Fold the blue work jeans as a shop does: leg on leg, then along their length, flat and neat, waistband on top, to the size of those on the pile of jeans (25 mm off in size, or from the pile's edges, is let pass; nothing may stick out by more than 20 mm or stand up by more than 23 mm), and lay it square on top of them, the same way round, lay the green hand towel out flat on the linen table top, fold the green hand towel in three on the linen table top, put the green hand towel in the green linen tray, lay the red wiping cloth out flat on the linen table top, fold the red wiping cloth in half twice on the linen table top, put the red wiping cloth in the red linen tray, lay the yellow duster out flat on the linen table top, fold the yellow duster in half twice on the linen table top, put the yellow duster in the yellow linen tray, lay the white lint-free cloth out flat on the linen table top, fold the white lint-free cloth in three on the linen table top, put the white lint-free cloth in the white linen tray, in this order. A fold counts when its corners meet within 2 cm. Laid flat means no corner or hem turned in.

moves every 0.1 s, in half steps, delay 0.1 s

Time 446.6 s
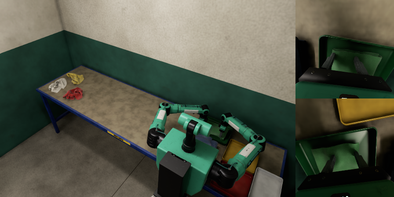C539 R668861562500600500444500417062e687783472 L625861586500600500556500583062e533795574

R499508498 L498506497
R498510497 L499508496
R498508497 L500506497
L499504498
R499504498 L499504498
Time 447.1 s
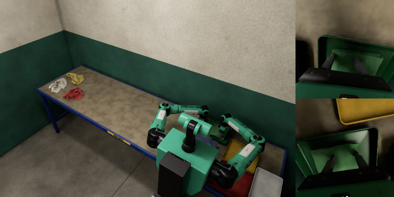C539 R668863561500600500444501417062e687784473 L625863586500600500556500583062e534796574

hold
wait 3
R499504498 L499502498
L499504498
R499504496 L499504498
R499506496 L499504498
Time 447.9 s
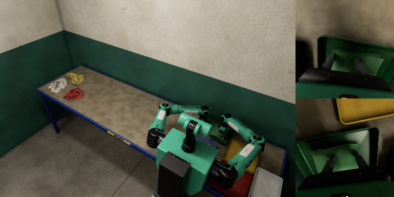C539 R668863562501600501444501417062e687785473 L625864586500600500556500583062e534797574

L499506498
hold
hold
R499506498498500501493 L499504498500500500493
L499506498
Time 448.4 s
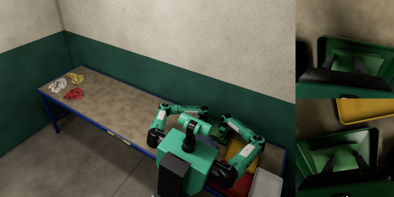C539 R668863561501600501444501417062e687785473 L625864586500600500556500583062e534797574

hold
hold
R499506496498500501494 L499506498498500501494
hold
R500506497498500501493 L499506498500498500493
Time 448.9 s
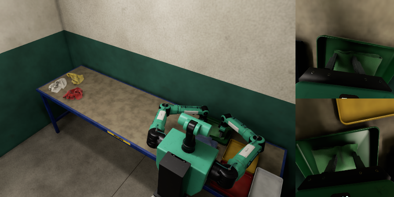C539 R668863562500600501444501417050e687785473 L625864586500600500556500583050e534797574

hold
R498506497500500500493 L499506498498500501494
hold
R499508496498500501493 L499508498500500500493
hold
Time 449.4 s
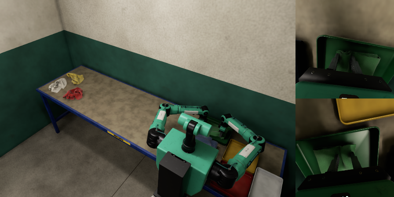C539 R668864562500600501444501417031e687785472 L626864586500600500556500583031e534797574

R500506497497500500493 L498506497498500501493
hold
R500506497500500500493 L499506498501500502493
hold
R500506497498500501492 L499508498498500501490
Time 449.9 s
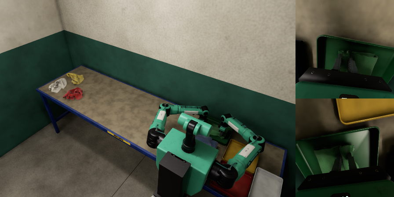C539 R668864562500600501444501417020e687785473 L626864586500600501556499583021e534797574

hold
R500506497500500500492 L497506500500500500492
hold
R502506499499500498493 L499506498500500500493
R502508499499500498493 L500508500498500501493
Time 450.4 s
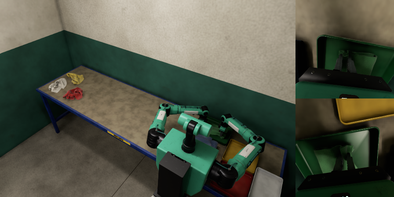C539 R668864561500600501444500417012e687785472 L626864586500600500556499583014e534797574

R502506499500500500494 L498508501498500501493
R502506499500500500494
R502506499500500500494
L497506500
R500508497
hold
R500506497
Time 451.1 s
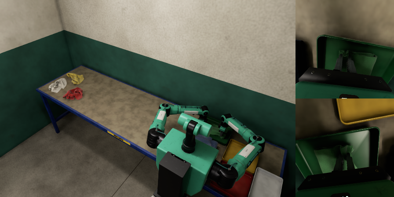C539 R668864561500600501444501417012e687785473 L626864586500600500556500583014e534797574

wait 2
R503492500497502500500 L501492502
R505476504 L503476505501502502500
R508458511 L507456510
R510442515500502500500 L509442513
R512438516e487472516 L512438516
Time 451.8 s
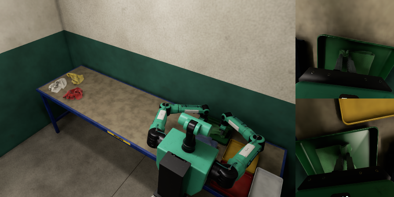C539 R669861562500600499444500417011e687783473 L626861587500600500556500583014e535795574

R515440518e484470519 L514440520
R516442523 L517442520
R514444520 L517442520
R512444516 L513444518
R509440513 L509438516
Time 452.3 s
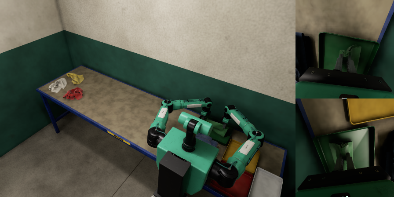C539 R673844569500600499443499418011e684776477 L631844593500600500556500583014e539787574

R508438511 L508438511
R508440511 L510440510
R506452508 L507452507
R503464505 L505466507
R501480502 L502480503
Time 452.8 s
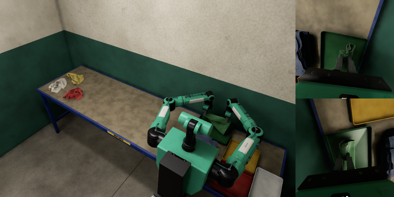C539 R676829573500600499443499418011e681769479 L633829596500600500556500583014e543779573

hold
hold
hold
hold
hold
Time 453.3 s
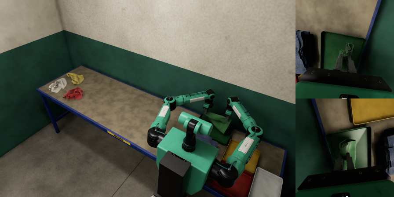C539 R676826573500600499443499418011e681768480 L634827597500600500556500583014e544778573

hold
hold
hold
hold
hold
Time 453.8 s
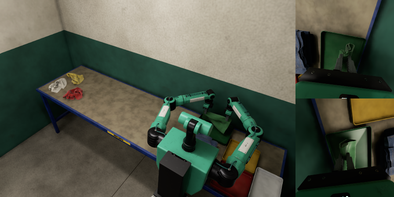C539 R676827573500600499443499418011e681768480 L634827597500600500556500583014e544778573

hold
hold
hold
hold
hold
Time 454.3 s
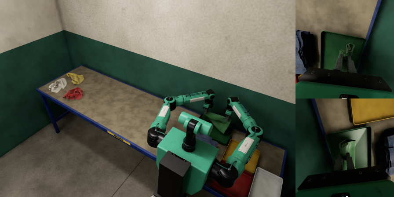C539 R676827573500600499443499418011e681768480 L634827597500600500556500583014e544778573

hold
hold
hold
hold
hold
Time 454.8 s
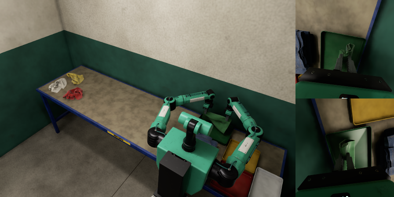C539 R676827573500600499443500418011e681769480 L634827597500600500556500583014e544778573

R495482489 L492484489
R489468481 L486470480
R482454471 L480454472
R479446466 L477448467
R479442466 L476444466
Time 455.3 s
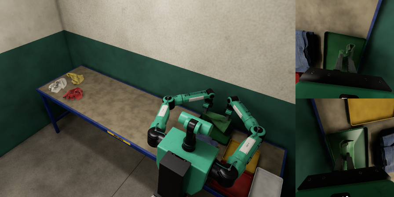C539 R674821570500600500443500418011e683766477 L631822594500600501556499583014e541776574

R479444466 L477444467
R477446467e508470484 L480444468
R475444468e507468485 L479444466
R474444467e505472487 L477442467
R477446467 L478444469e488462501
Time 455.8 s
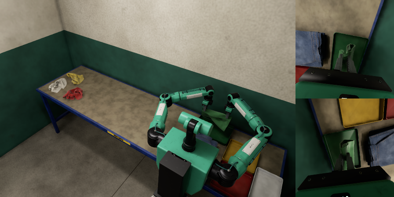C539 R668806562500600500443500418011e688757470 L626807585500600501556500583014e535771576

R482456471 L482456471e487454499
R489466481 L488466479e493466497
R493484490 L494484487e502488499
hold
hold
